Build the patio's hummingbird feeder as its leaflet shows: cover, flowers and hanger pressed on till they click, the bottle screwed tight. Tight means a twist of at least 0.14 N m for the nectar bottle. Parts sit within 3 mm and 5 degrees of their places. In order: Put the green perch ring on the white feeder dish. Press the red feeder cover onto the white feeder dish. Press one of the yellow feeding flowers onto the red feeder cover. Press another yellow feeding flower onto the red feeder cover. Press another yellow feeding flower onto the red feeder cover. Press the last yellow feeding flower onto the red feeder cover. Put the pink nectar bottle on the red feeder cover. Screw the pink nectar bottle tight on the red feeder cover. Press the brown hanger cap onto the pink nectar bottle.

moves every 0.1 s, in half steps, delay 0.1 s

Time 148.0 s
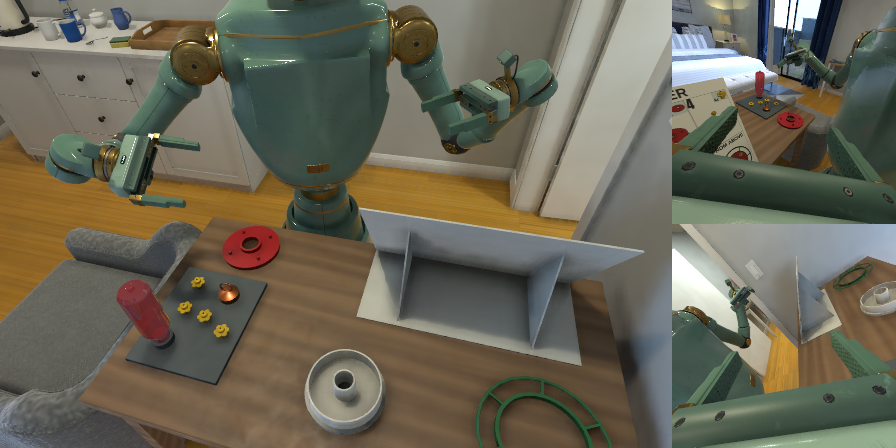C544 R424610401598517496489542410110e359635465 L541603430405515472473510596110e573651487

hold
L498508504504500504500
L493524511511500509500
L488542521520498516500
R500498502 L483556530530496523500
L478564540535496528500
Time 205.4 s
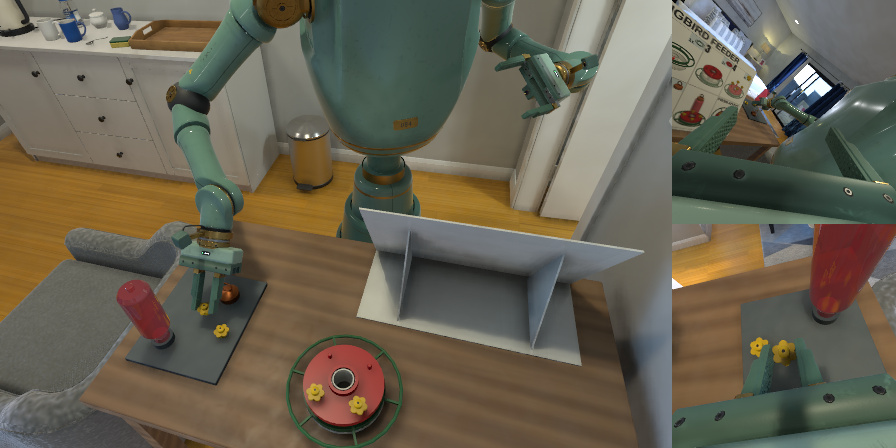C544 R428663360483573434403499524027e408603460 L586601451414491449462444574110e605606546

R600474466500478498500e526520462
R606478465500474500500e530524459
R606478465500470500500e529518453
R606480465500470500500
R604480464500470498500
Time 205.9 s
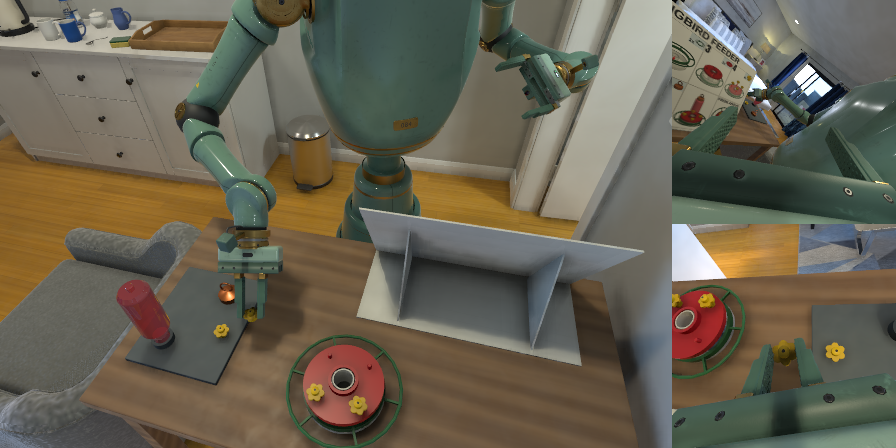C544 R456657351500573432400499499027e416608447 L586601451414491449462444574110e605606546

R606484467500472498500
R602490468500474500500
R589502471500480500500e552520461
R575510475500486498500
R554514483500492498500
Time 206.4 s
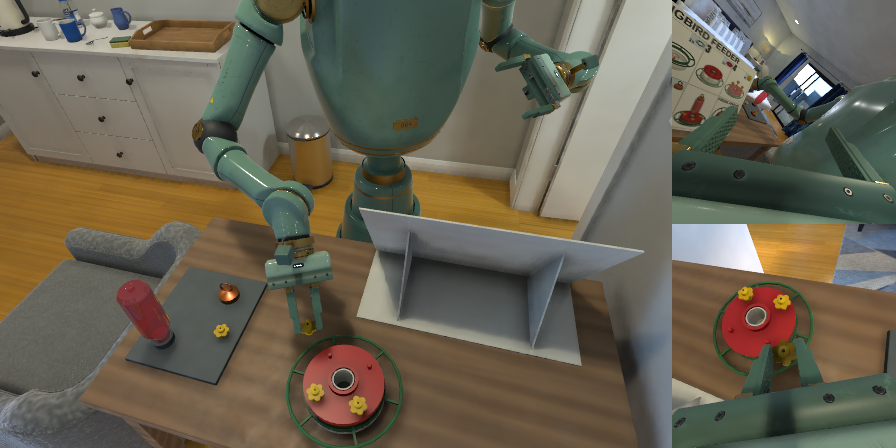C544 R482656342515574434402500478027e429613435 L586601451415491449462444574110e605606546

R531512491
R514506497
hold
hold
R501512488
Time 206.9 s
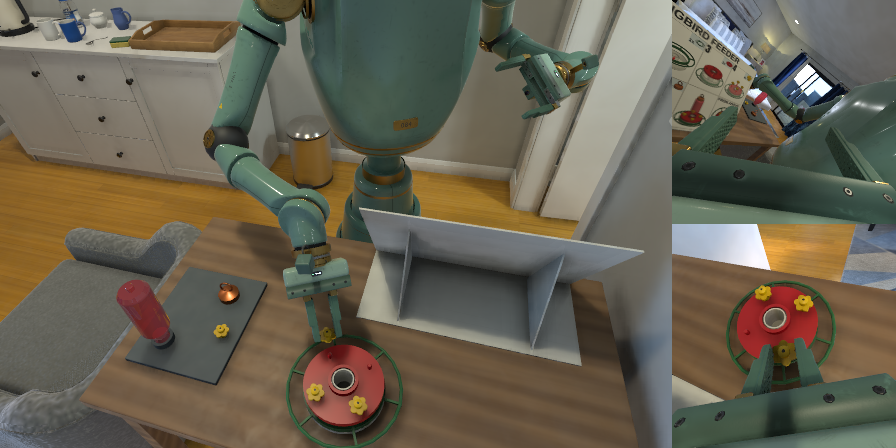C544 R487658341516574434403500477027e432614433 L586601451415491449462444574110e605606546

R504526476
R504528478
R501522488
R498520498
R498520500
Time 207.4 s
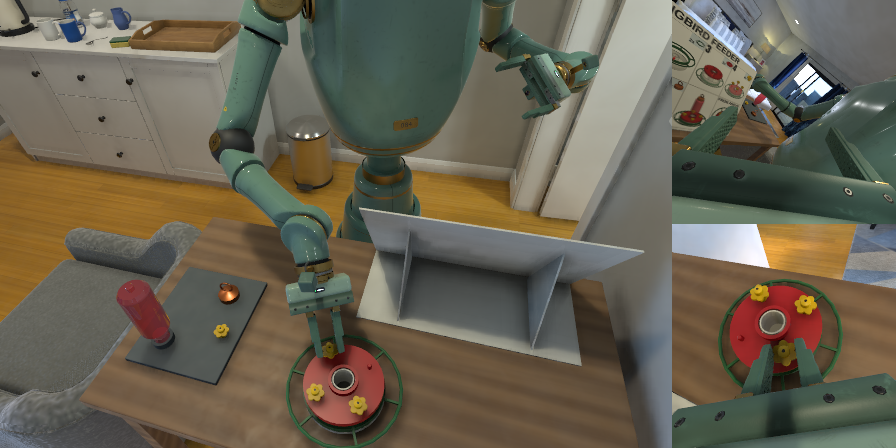C544 R487664336516574434403500477027e436614430 L586601451415491449462444574110e605606546

R500520502
R500518500
R500518502
hold
hold
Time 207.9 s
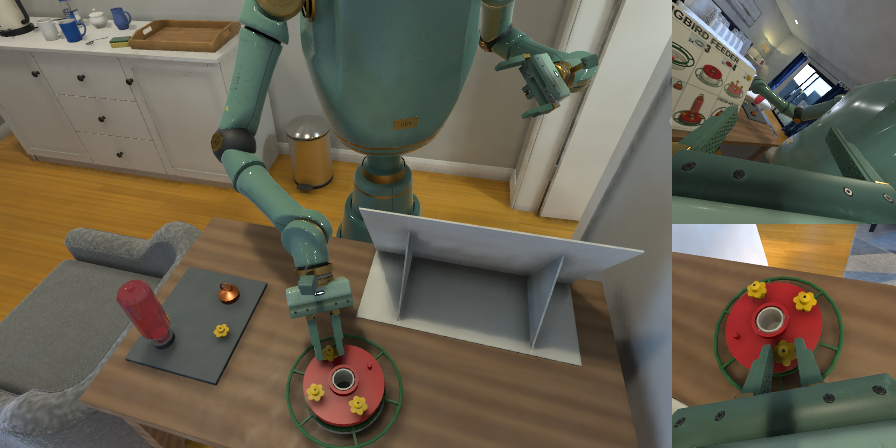C544 R487666336516572433403500477027e437615431 L586601451414491449462444574110e605606546

R500506502
R500494502
R502492502
R500492500
hold
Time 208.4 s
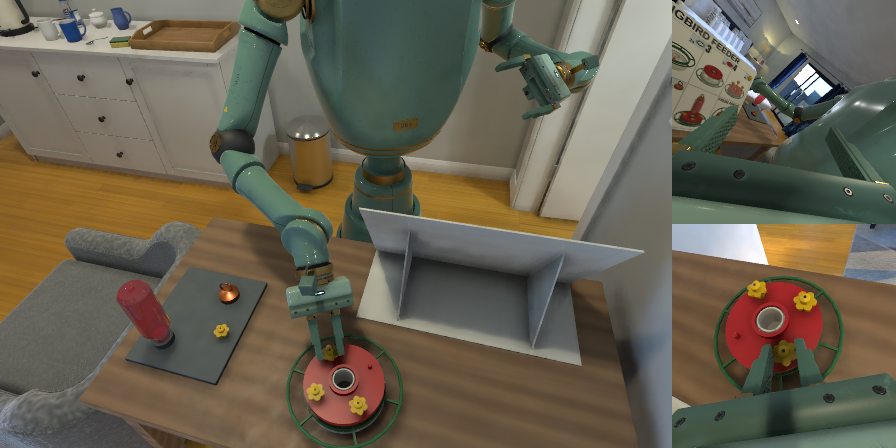C544 R487665336516574434403500477027e436614430 L586601451415491449462444574110e605606546

hold
hold
R500500500
R500504502498500500514
R500504502498500500513
hold
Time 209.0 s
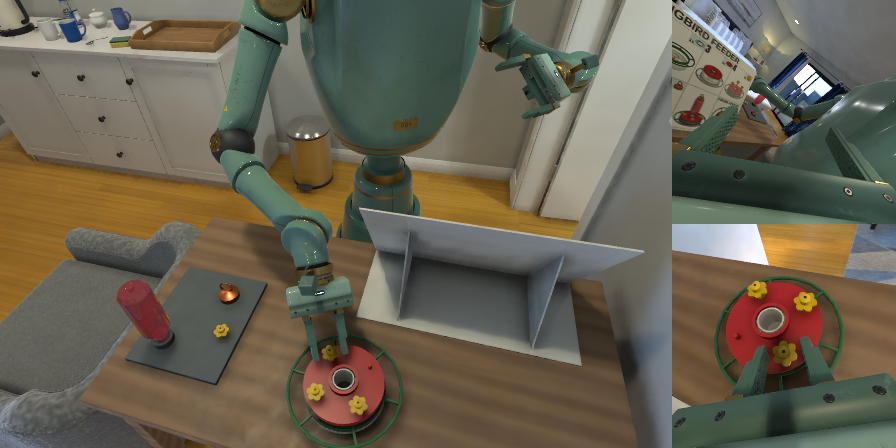C544 R487666336516573434403500477040e436614430 L586601451414491449462444574110e605606546

hold
R500496502
R499474506
R497450508500500500504e487496505
R499438506
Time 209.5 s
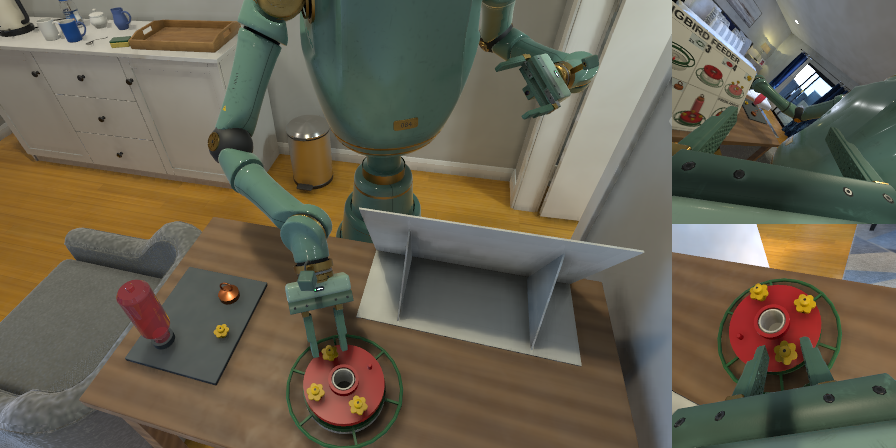C544 R487660337516573434403500477042e434614431 L586601451415491449462444574110e605606546

R500438502
R500452498
R500468498
R500484500
R500494500
